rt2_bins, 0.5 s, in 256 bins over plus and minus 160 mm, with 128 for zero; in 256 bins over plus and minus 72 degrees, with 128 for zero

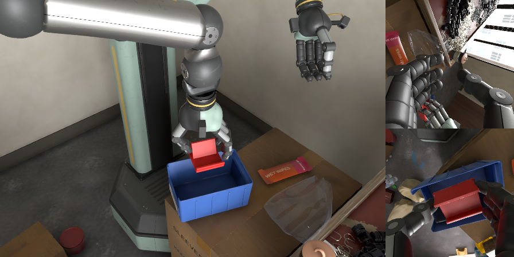R 423 -198 128, -7 5 -100, 60 80 -1, 65, tips 0 -26 143, 23 42 148, 0 57 147, -23 58 147. L 521 85 268, 67 -38 -64, 56 -31 77, 20, tips 0 20 145, 23 -18 147, 0 -18 146, -23 -17 146. Camera 859 -576 711, -57 47 -67, 64 77 -1

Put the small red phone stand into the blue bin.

0 130 129 111 129 125 129 153 128 128 128 128 128 128 128 128 128 128 128 128 128 128 128 128 128 128 215 128 128 128 128 128 128 128 128 128 128 128 128
